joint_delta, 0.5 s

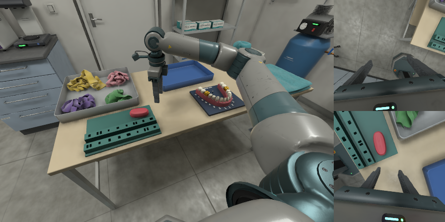R joints 88 42 -78 99 -90 102 4, 623 -250 107, 0 0 -100, 79 -61 0, 65. L joints 118 71 -86 116 113 -113 69, 441 422 264, 0 0 -100, 33 -94 0, 128. Torso joints 628. Base. Head -28 44. Camera 128 -37 518, 64 -33 -69, -46 -89 0

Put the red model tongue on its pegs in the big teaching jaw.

R491384480461481474400500 L501500500500501500501500 B500500500 E500500
